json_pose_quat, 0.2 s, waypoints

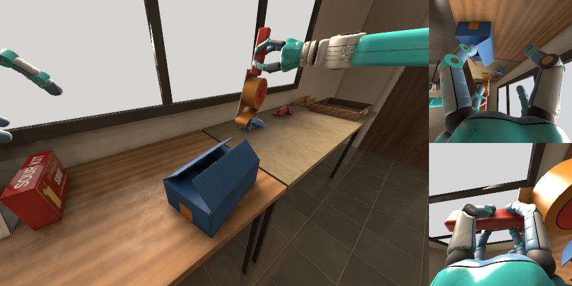R 649 -315 404, 79 62 -6, -52 61 -60, 27, tips 0 -20 122, 21 0 122, 0 20 123, -20 0 122. L 442 187 343, 34 -46 -82, 22 89 -41, 100, tips 0 57 123, 57 0 123, 0 -56 123, -56 0 123. Base. Head -16 30. Camera 164 -25 400, 83 -24 -50, -27 -96 0
{"right": {"position": [0.649, -0.315, 0.404], "rotation": [0.685, -0.442, 0.579, 0.009], "gripper": 0.027, "thumb": [0.000, -0.020, 0.122], "index": [0.021, 0.000, 0.122], "middle": [0.000, 0.020, 0.123], "ring": [-0.020, 0.000, 0.122]}, "left": {"position": [0.442, 0.187, 0.343], "rotation": [0.194, 0.070, 0.951, -0.228], "gripper": 0.100, "thumb": [0.000, 0.057, 0.123], "index": [0.057, 0.000, 0.123], "middle": [0.000, -0.056, 0.123], "ring": [-0.056, 0.000, 0.123]}, "base": [0.000, 0.000, 0.000], "head": [-0.277, 0.524]}

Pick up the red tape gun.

{"right": {"position": [0.649, -0.315, 0.406], "rotation": [0.684, -0.441, 0.580, 0.007], "gripper": 0.012, "thumb": [0.000, 0.007, 0.106], "index": [-0.018, 0.001, 0.089], "middle": [0.001, -0.021, 0.086], "ring": [0.018, 0.001, 0.093]}, "left": {"position": [0.442, 0.188, 0.344], "rotation": [0.194, 0.070, 0.951, -0.229], "thumb": [0.000, 0.056, 0.123], "middle": [0.000, -0.057, 0.123], "ring": [-0.057, 0.000, 0.123]}, "base": [0.000, 0.001, -0.014]}
